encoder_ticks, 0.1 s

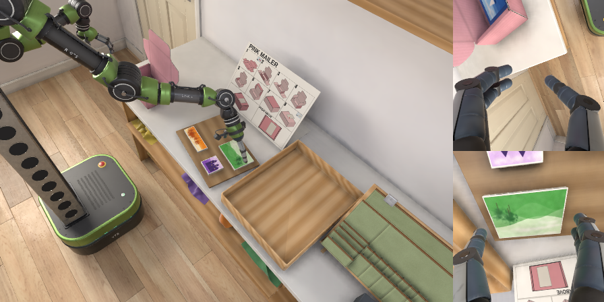R joints 32 32 47 -39 -62 -95, 570 -591 69, 12 -2 -99, 18 98 0, 126, tips 0 -75 145, 12 75 147, -12 74 147. L joints 7 -13 115 -5 -112 -43, 408 221 125, 38 -31 -87, -74 46 -49, 49, tips 0 34 145, 12 -33 147, -12 -33 147. Torso joints 731. Base. Camera 9 -1153 1089, 40 45 -80, 77 -63 4
2412,2409,2586,1601,1340,965,126,0,-75,145,12,75,147,-12,74,147,2129,1899,3358,1990,775,1563,49,0,34,145,12,-33,147,-12,-33,147,731,0,0,2048

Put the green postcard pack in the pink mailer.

2413,2423,2538,1589,1362,992,126,0,-79,143,12,78,145,-12,78,145,2129,1900,3358,1990,775,1563,49,0,34,146,12,-33,147,-12,-33,147,731,0,0,2048
